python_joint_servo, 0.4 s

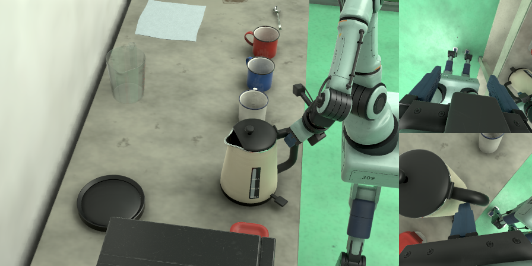R joints 33 -20 20 131 -38 72 -47, 121 -360 180, -30 -36 -88, -76 65 -1, 0. L joints -56 23 -10 62 -16 103 42, 296 -30 369, 0 0 -100, 0 -100 0, 94. Torso joints 280. Camera 1351 -450 1407, -70 -8 -71, -14 99 2
right.servo_j([0.577, -0.352, 0.346, 2.283, -0.655, 1.263, -0.820])
right.gripper.move(0.000)
left.servo_j([-0.973, 0.403, -0.180, 1.081, -0.285, 1.804, 0.730])
left.gripper.move(0.094)
torso.move(0.280)

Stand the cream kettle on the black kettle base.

right.servo_j([0.605, -0.245, 0.486, 2.265, -0.712, 1.409, -0.579])
